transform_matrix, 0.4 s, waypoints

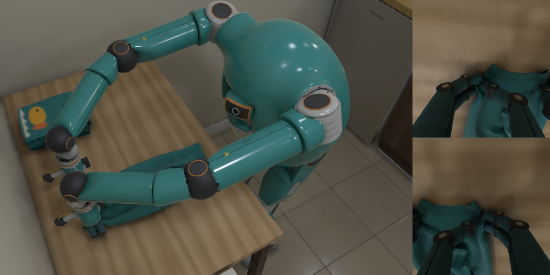R 638 -70 816, 0 7 -100, 1 -100 -7, 1, tips 0 -8 143, 12 11 145, -12 10 145. L 645 58 815, 0 -7 -100, 0 -100 7, 0, tips 0 5 142, 12 -6 144, -12 -9 144. Base. Camera 611 640 1793, -32 -56 -76, -87 49 0
right matrix: 1.000 0.013 0.000 0.638 0.013 -0.998 0.067 -0.070 0.001 -0.067 -0.998 0.816; gripper: 0.001; thumb: 0.000 -0.008 0.143; index: 0.012 0.011 0.145; middle: -0.012 0.010 0.145
left matrix: 1.000 -0.002 0.001 0.645 -0.002 -0.998 -0.065 0.058 0.001 0.065 -0.998 0.815; gripper: 0.000; thumb: 0.000 0.005 0.142; index: 0.012 -0.006 0.144; middle: -0.012 -0.009 0.144
base: 0.000 0.000 0.000

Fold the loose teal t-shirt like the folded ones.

right matrix: 1.000 0.012 -0.002 0.638 0.012 -0.998 0.065 -0.070 -0.001 -0.065 -0.998 0.813; gripper: 0.000; thumb: 0.000 0.001 0.139; index: 0.012 0.002 0.142; middle: -0.012 0.001 0.142
left matrix: 1.000 -0.001 0.000 0.645 -0.001 -0.998 -0.066 0.057 0.000 0.066 -0.998 0.812; thumb: 0.000 -0.002 0.139; index: 0.012 -0.001 0.142; middle: -0.012 -0.001 0.142
